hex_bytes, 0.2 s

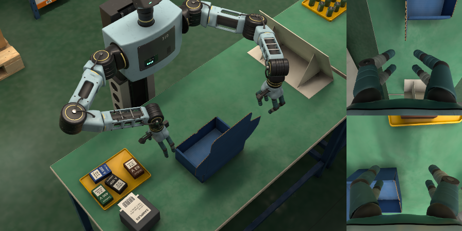R -70 1577 1052, 10 99 5, -63 2 78, 98, tips 19 -57 131, 19 57 131, -19 57 131, -19 -57 131. L 372 1438 1147, 0 100 0, -66 0 76, 36, tips 19 26 131, 19 -26 131, -19 -26 131, -19 26 131. Base. Camera 2500, -1 80 61, 100 1 0

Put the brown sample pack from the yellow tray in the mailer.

9EC88583680585A8281E6800800800800800800800800800800800800800800800800800800AD8800800800800800800800800800800800800800800800
